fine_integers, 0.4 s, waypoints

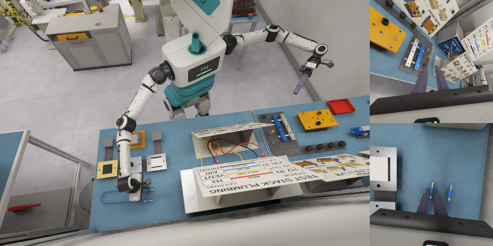R 474 -585 14, 8 15 -99, 88 -48 0, 14. L 480 477 225, 38 -70 -61, 5 -64 77, 24. Base. Camera 684 -440 1060, -40 23 -89, 52 86 -1
47397,-58507,1386,-26199,-15533,-2223,1440,47988,47666,22484,22385,2595,4122,2403,0,0,0

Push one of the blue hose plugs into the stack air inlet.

50091,-56734,15457,-25344,-14692,-4672,24,47981,47661,22504,22387,2595,4122,2403,3,0,0
